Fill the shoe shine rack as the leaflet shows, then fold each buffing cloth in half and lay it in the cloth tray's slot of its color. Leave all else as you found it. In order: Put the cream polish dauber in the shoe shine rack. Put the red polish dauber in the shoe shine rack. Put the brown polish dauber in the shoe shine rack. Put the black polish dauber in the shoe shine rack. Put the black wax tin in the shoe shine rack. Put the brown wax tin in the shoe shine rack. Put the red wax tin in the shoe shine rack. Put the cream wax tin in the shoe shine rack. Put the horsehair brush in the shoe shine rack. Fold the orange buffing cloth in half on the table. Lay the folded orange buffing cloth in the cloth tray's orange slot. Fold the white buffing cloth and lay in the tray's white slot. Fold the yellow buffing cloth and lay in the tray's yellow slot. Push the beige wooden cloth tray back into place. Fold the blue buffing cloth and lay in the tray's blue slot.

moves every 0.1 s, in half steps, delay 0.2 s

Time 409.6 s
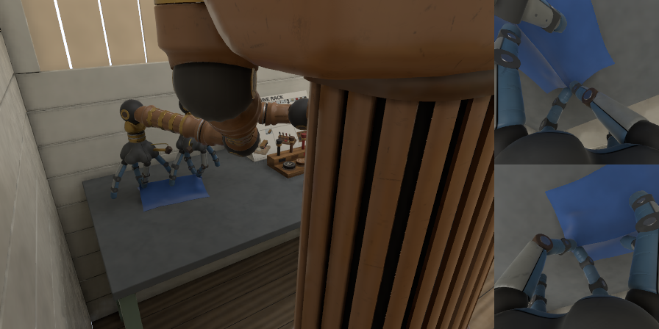C525 R446646541500600500426500568000t500486676i616500677m501504676r384500677e549580522 L401645516500600500566500425001t500495677i620500676m501475677r384500677e495582469

hold
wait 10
R502496499
R502490499e497486502 L501490497e496486505
R501478497e497474502 L501478497e496472505
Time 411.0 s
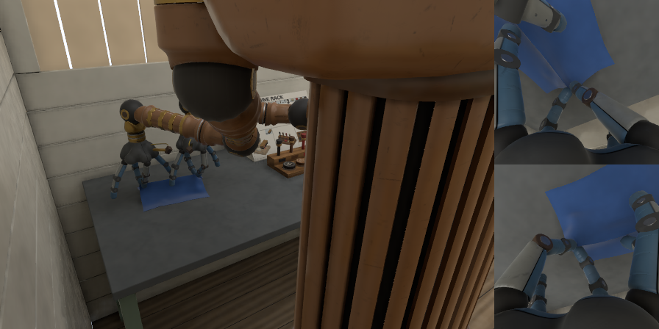C525 R446646541500600500426500568000t500486676i616500677m501504676r384500677e549580522 L401645516500600500566500425001t500495677i620500676m501475677r384500677e495582469

R501464497e496462500 L502464499e494462501
R502454499e495456498 L501456497e492458502
R502444499e494454501 L501446497e493454504
R501452497e493458499 L501454497e492458502
